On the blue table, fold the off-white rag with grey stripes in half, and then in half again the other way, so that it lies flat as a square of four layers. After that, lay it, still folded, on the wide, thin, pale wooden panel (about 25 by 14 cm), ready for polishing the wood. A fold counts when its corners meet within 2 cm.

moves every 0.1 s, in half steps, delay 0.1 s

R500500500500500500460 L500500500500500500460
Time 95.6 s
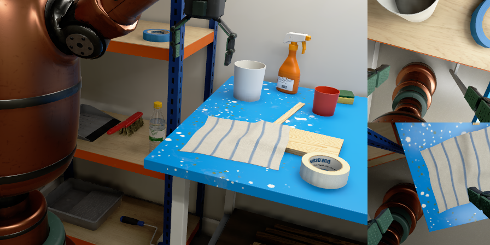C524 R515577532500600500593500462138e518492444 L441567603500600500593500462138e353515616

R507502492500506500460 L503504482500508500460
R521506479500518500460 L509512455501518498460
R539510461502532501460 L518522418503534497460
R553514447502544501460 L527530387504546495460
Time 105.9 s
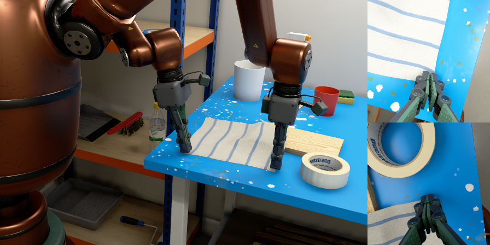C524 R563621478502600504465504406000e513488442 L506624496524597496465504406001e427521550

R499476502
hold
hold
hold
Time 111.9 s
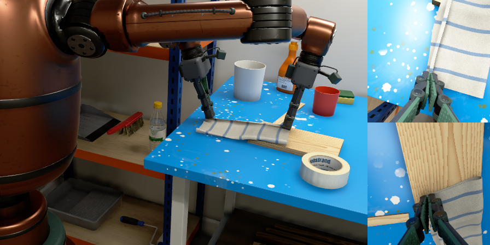C524 R581620531481598496465489407002e542535463 L525623551533595497467509406001e420532572

hold
hold
R501498498500500500518 L498498499502500501519
hold
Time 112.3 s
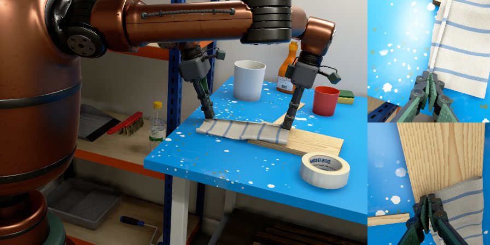C524 R581620531482598496465489407002e542535463 L525623551533594498467509406002e420532572

L499498498
hold
hold
hold
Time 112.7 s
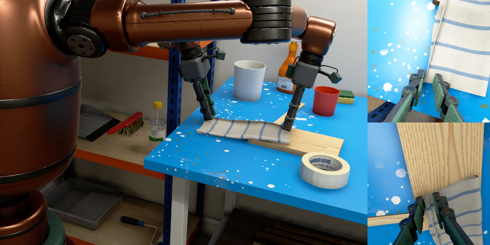C524 R582619531482598496465490407020e542535463 L524623551533594498467510406020e420531572

R498494501 L499492502e501492498
R499480504 L501480504e499482498
R501476511 L503476511
R505482518 L505484518
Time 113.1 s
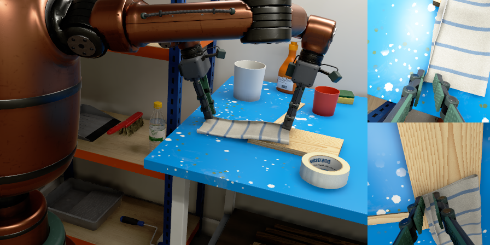C524 R582617531482598496465490407020e542534463 L525620551533594499467510406020e420529572

R507502525 L506502523
R509522526 L509524526
R508530521 L507530519
R505522512 L503524511
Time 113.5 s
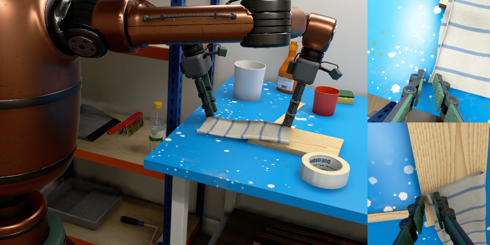C524 R583620535481598496465489407020e543539467 L526623555533595498466510406020e420533572

R499496504 L501494504
R498464501 L499464502
R499448498502490499500 L484436497499500502500
R497448491505472497500 L454422486501500504500e474424526
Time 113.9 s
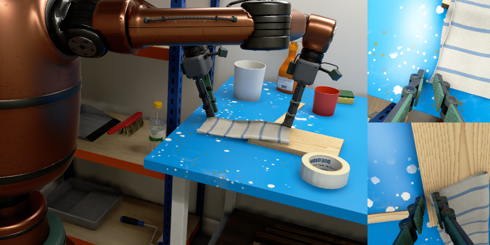C524 R584616536482598496466490406020e543538467 L526619556532595498467510406020e419531573

R491464483507450496500 L419418476502500509500e461406534
R490474476509434497500 L392416470502500513500e447394538
R491478474511424497500 L377418478502498515500e436392541
R492478472513420498500 L366428494502500515500e427404547
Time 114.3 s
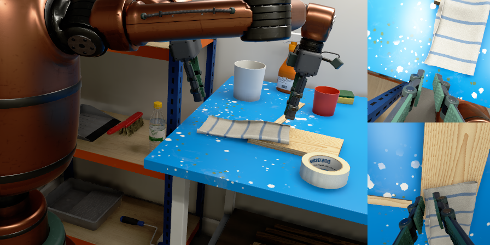C524 R582611532485599495499495400020e541532463 L511605552528596500466509406020e411514579

R491478474513418498500 L358444520501500517500e415416554
R491482474514416496500 L355464546501500517500
R491490474514416496500 L355480567501500517500
R491498474513418498500 L355490580501500517500e399464566
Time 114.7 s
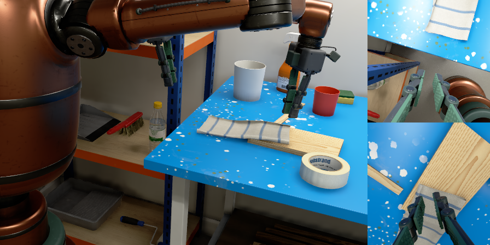C524 R581608527490599498552503414020e538525457 L485597559519598502466508406020e396501589

R491502474513422498500 L356494582501500517500e396468561
R490506478511426497500 L363496580501498517500e401474552
R492510479511432497500 L376498574502498515500e410480544
R492512483509440497500 L391498566502500513500e421486535
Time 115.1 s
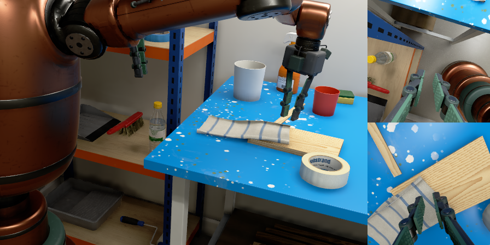C524 R580609524492600500580507440020e535519453 L465596571512599503466507406020e379496599

R494512486507450498500 L411498553501500511500e434488526
R495510488507460498500 L429498542501500511500
R497508491504472499500 L450500529
L472500517
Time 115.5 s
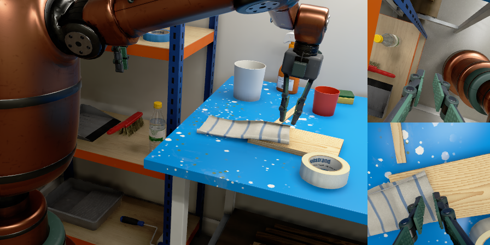C524 R579611522493600503593508463020e534516451 L452596579507600503465505406020e369494603

L488500507
hold
hold
hold
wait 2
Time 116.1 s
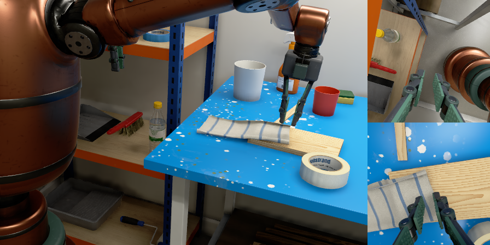C524 R579611522493600503593508465020e534515451 L450596580506600503465505406020e368494603

R503512505499498498516
R506526508499496496500
R506536508
R505534504
R501522502
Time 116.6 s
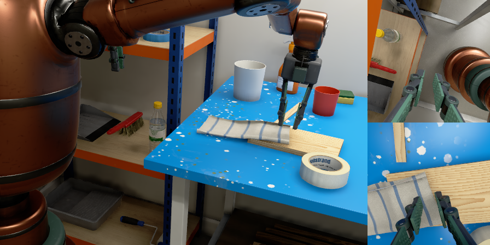C524 R580615523494600502594506467036e535519452 L450596580506600503465505406020e368494603

R500510500
hold
hold
hold
R500502500
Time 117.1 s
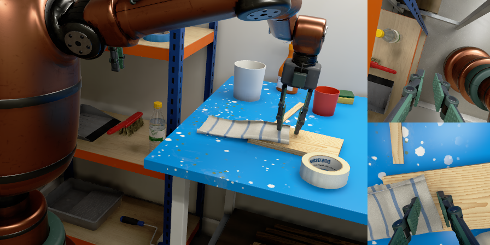C524 R580618523495600502594506467036e536519453 L450596580506600503465505406020e368494603

R498506499
R498510499
R498510499
R498510499
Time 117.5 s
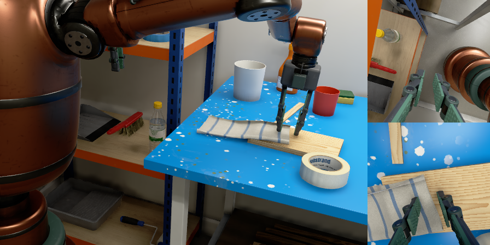C524 R580619523494600502594506467036e536520453 L450596580506600503465505406020e368494603

R498510499
R498510499
R498510501
hold
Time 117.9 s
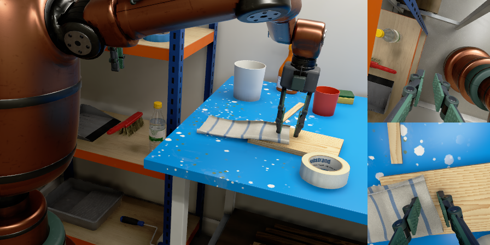C524 R580620523495600502594505467036e536521453 L450596580506600503465505406020e368494603

hold
R498510499499500502464
hold
hold
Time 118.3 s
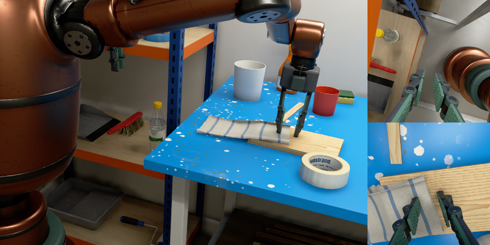C524 R580620523496600502594505467032e536521453 L450596580506600503465505406020e368494603

R496510501
hold
hold
hold
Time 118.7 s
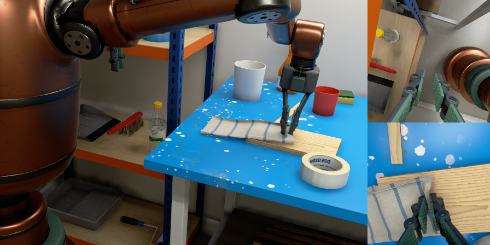C524 R580620523495600502594506467007e536521453 L450596580506600503465505406020e368494603

hold
hold
hold
hold
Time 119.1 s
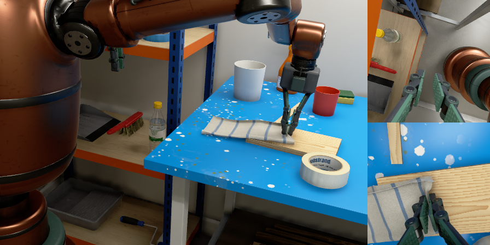C524 R580620523494600502594506467004e536521453 L450596580506600503465505406020e368494603

R500508500
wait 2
R484486506494500492500
R467462511488498484500
R446436519481498473500
R432420524476498470500
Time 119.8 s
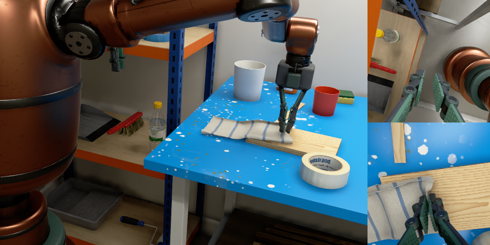C524 R576616524502600496594497467004e535518452 L451596580506600503465505406020e368494603

R420424530474500467500
R413438533475500465500
R406456535475500463500
R400468535475500463500
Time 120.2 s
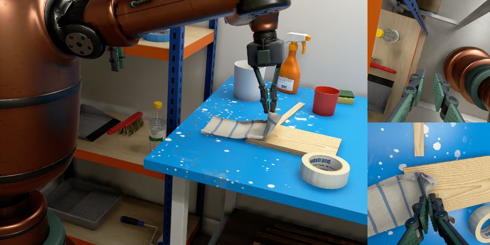C524 R561605530522596482592474470004e537521455 L450596580506600503465505406020e368494603

R395484538478500462500
R397500538480500463500e539616601
R406514535483498466500e527598612
R416524531486498471500e515556611
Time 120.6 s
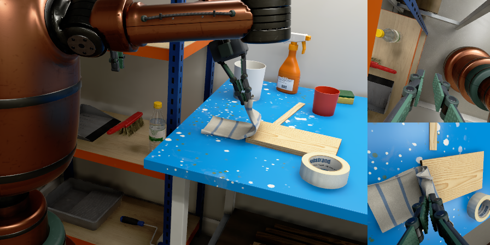C524 R545604536541587472584452474004e543538469 L450596580506600503465505406020e368494603

R421532528489498474500e508516613
R425540528491498474500e500488619
R424552523493496475500e490484631
R431556521495496475500e486490623
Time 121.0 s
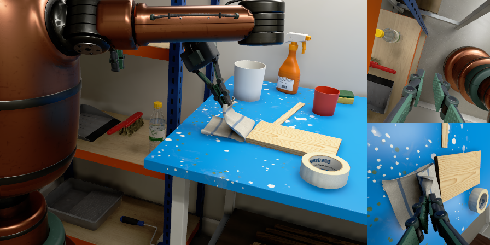C524 R531611541555577467575437479004e543540489 L450596580506600503465505406020e368495604

R439558517498496479500e480500615
R451558510500498485500e478514594
R462550509501498490500e481520571
R477532508500498494500e489514543
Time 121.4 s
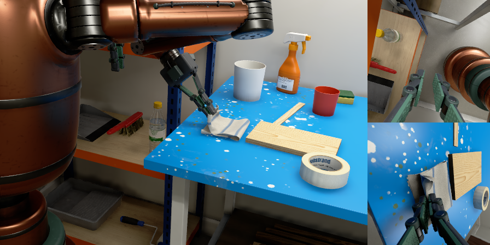C524 R523620543564570467568429481004e540541507 L450596580506600503465505406020e368494603

R487516502
hold
hold
hold
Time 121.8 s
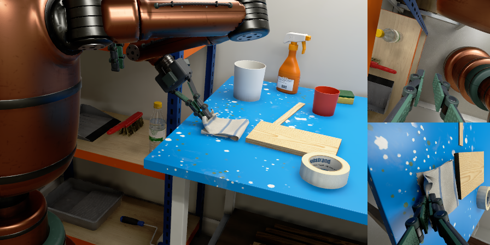C524 R521622544565569468567428481004e540542509 L450596580506600503465505406020e368495603

R500500500500500500516
hold
hold
hold
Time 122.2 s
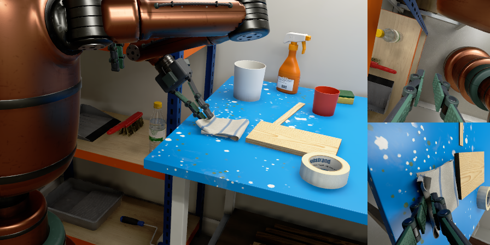C524 R521622544565569468567428481020e540542509 L450596580506600503465505406020e368495603

R498498499
R496492499508502517500e507462469
R494482500517502534500e514430425 Le500500500
R494472500525502549500e518414382
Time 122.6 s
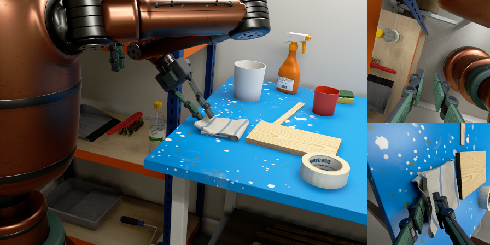C524 R521621544559575470572434478020e541538505 L450596580506600503465505406020e368494603

R492468500529500557500
R496466501530500559500
R500460500530500559500
R503458497530500559500
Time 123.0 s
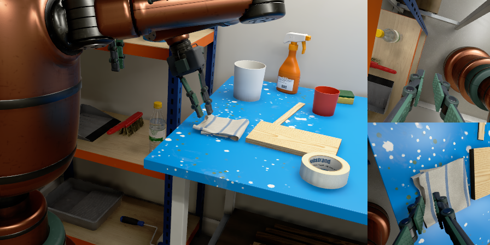C524 R520615544527595486590470469020e542525480 L450596580506600503465505406020e368495604

R505456497529500557500
R504468499522500540500
R502480501512500522500
hold
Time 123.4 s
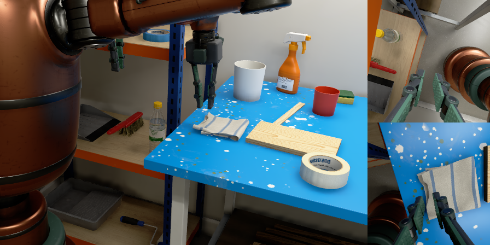C524 R521610543506600498594494467020e538519462 L450596580506600503465505406020e368495603

hold
hold
hold
hold
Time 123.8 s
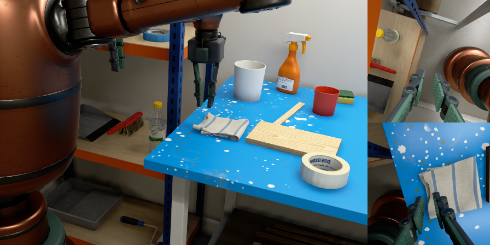C524 R520610543505600498594495467020e538518461 L450596580506600503465505406020e368495603

R496512501501502498532
R491522502
R489530503499504496500
R488532505499504496500
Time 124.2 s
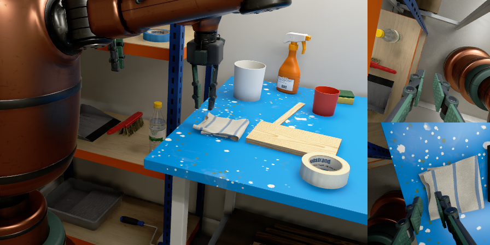C524 R520613544506600498594494466036e538519463 L450596580506600503465505406020e368495603

R491534503499504496500
R493534502
R496534501
R496532499
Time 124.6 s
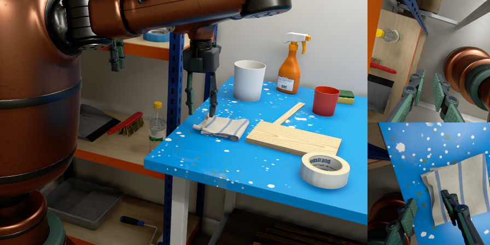C524 R518619544508600497593492464052e540522466 L450596580506600503465505406020e368495603

R498522499
R498510501
hold
hold
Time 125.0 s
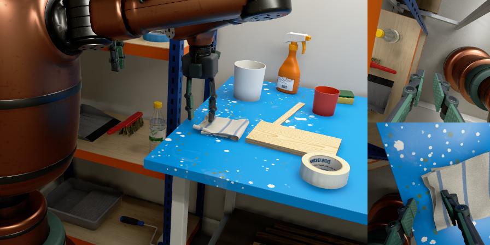C524 R518621544508600497593492464052e540523467 L450596580506600503465505406020e368495603

hold
R500500500498500499500
R500504500
R500506500
R501508498
R501508498
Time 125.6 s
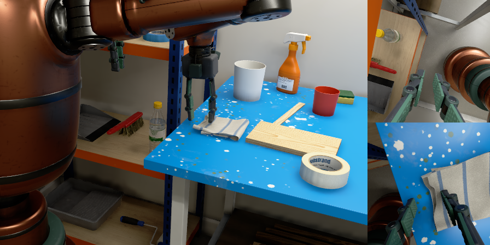C524 R518622544508600497593491464052e540523468 L450596580506600503465505406020e368495603

R501508498
R500508500
R500508500
R500508500
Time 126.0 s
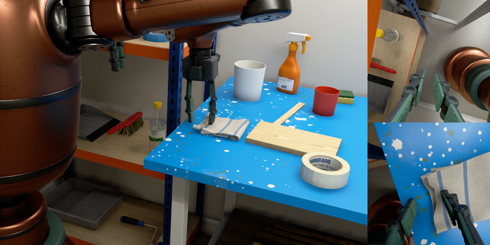C524 R518623544508600497593492464052e540524468 L450596580506600503465505406020e368495603

R500508500
hold
hold
R502506499501500498460
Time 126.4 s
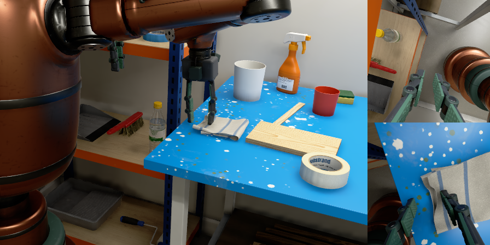C524 R518623544507600497593492464052e540524468 L450596580506600503465505406020e368495603

R502508499501500498460
R501508498501500498460
R502508499499500498460
R505508497499500498460
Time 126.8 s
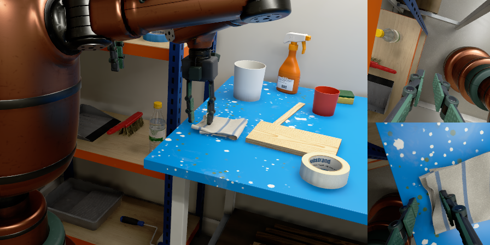C524 R518623544507600498593493464039e540524468 L450596580506600503465505406020e368495603

R502508499499500498465
hold
R496506499
hold
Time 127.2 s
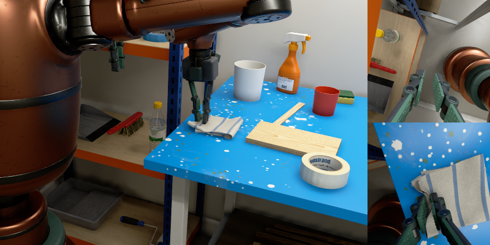C524 R518624544509600497593491464005e541524468 L450596580506600503465505406020e368495603

hold
hold
hold
hold
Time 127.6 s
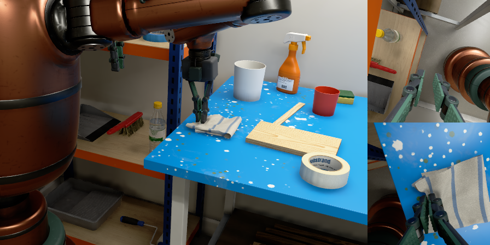C524 R518624544509600497593491464003e541524468 L450596580506600503465505406020e368495603

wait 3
R499506498
hold
hold
R506480493496500499500
R517454491493500496500
R529428488488500492500
R539416487485500487500
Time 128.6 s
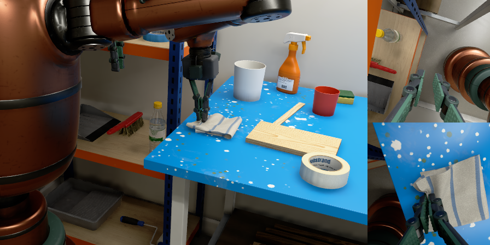C524 R521618543511599495593488465003e540522466 L450596580506600503465505406020e368495603

R549418481480502482500
R561426478479502479500
R570440475478502477500
R573456472478500477500
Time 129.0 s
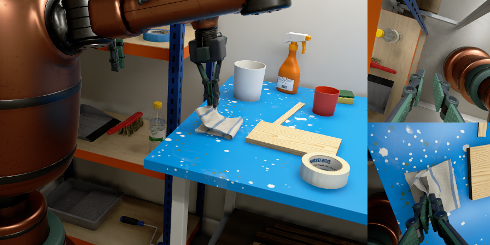C524 R529606540519597485591477466003e539520466 L450596580506600503465505406020e368495603

R566472474479500479500
R554482479484500483500
R536490486489500488500
hold
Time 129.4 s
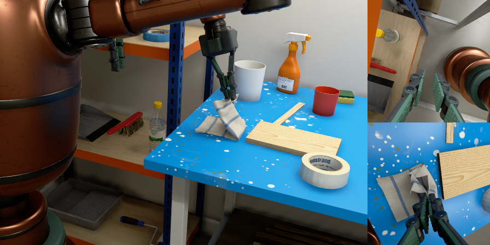C524 R540602536529592475588464469003e540520468 L450596580506600503465505406020e368495603

R505498497
hold
hold
hold
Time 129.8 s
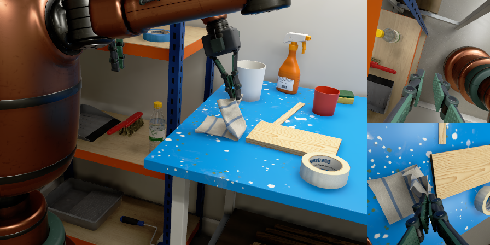C524 R541601536531591474587462469003e540520468 L450596580506600503465505406020e368495603

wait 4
R481510509496500486500
R461520518491498474500e513522575
R444532525486496464500e516538613
R440536528485496460500e510544634
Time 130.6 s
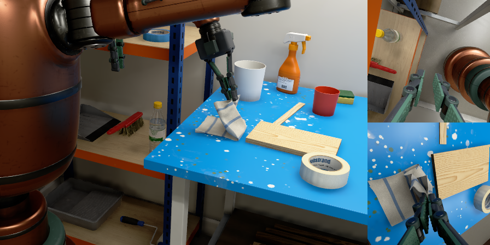C524 R536604538541586470582451472003e541523478 L450596580506600503465505406020e368494603

R441544524487498465500e502548632
R443550523490498470500e493540629
R448554520495498475500e485526619
R453558517497496480500e478512610
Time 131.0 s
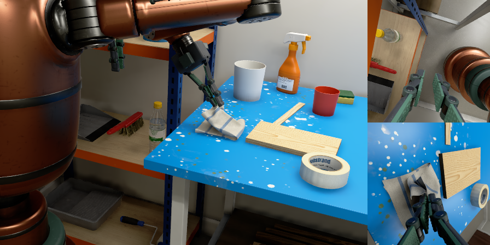C524 R527612542557574465572434477003e541530500 L450596580506600503465505406020e368494603

R461554513498496485500e476506593
R470546510499496489500e474500580
R481528507500498494500
hold
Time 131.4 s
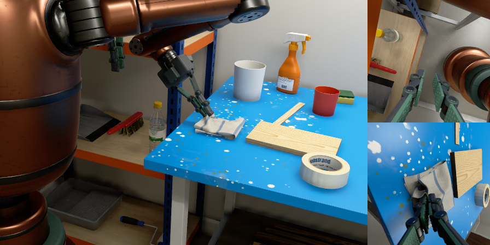C524 R521620544564569466567428479003e537531514 L450596580506600503465505406020e368495604

hold
hold
hold
hold
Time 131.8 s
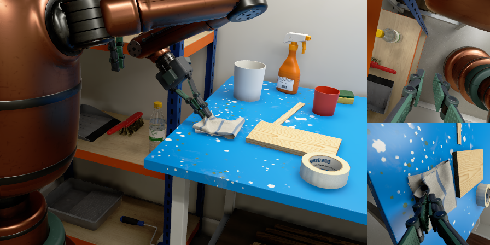C524 R521621544563569466567429479003e537531515 L450596580506600503465505406020e368495603

R507484490501494498500e502478486
R515470484501486498500e501460475
R514474481500482500500e502458471
R505492485500482500500e500470485
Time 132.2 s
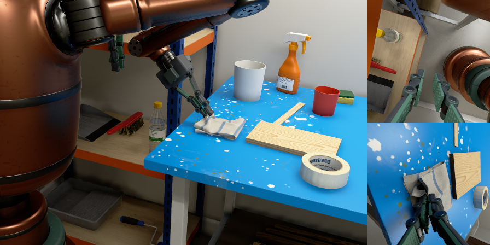C524 R523617542566569470567428483003e537526512 L450596580506600503465505406020e368494603

R494516492498486499500e494486513
R486530498e491504529
R487526502500496500500e492506527
hold
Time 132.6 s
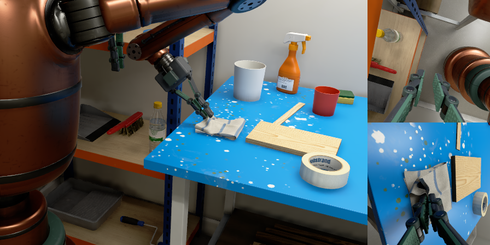C524 R521621542568569474568428487003e536526515 L450596580506600503465505406020e368495604

hold
hold
hold
hold
